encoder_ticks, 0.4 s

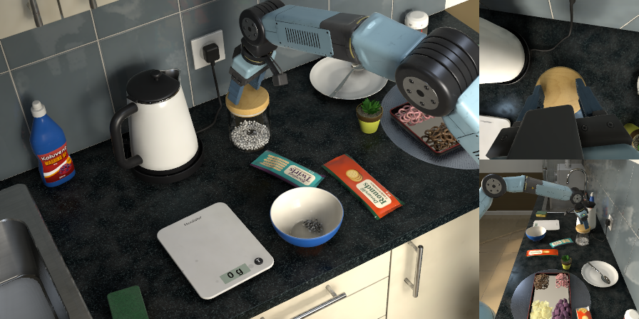R joints 58 42 -21 67 18 53 -9, 465 -812 146, 12 -33 -94, -94 -34 0, 60. Camera 1089 509 1245, -31 -68 -67, -88 47 -8
2710,2526,1812,2813,2252,2654,1941,60

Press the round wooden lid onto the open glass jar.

2708,2516,1808,2801,2246,2679,1947,93
